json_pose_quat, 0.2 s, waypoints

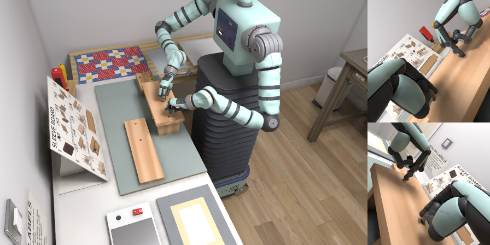R 401 96 998, 20 28 -94, 73 59 33, 0, tips 18 37 67, 15 39 104, 5 37 62. L 403 192 999, 25 -24 -94, -84 44 -34, 0, tips 18 -37 68, 14 -41 105, 5 -37 62. Base. Camera 715 1077 1867, -28 -65 -70, -94 35 5
{"right": {"position": [0.401, 0.096, 0.998], "rotation": [0.030, 0.416, 0.892, 0.173], "gripper": 0.000, "thumb": [0.018, 0.037, 0.067], "index": [0.015, 0.039, 0.104], "middle": [0.005, 0.037, 0.062]}, "left": {"position": [0.403, 0.192, 0.999], "rotation": [0.049, -0.504, 0.846, -0.169], "gripper": 0.000, "thumb": [0.018, -0.037, 0.068], "index": [0.014, -0.041, 0.105], "middle": [0.005, -0.037, 0.062]}, "base": [0.000, 0.000, 0.000]}

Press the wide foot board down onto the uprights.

{"right": {"position": [0.391, 0.095, 0.997], "rotation": [0.030, 0.416, 0.892, 0.172], "thumb": [0.017, 0.037, 0.068]}, "left": {"position": [0.392, 0.197, 0.999], "rotation": [0.048, -0.504, 0.846, -0.169]}}
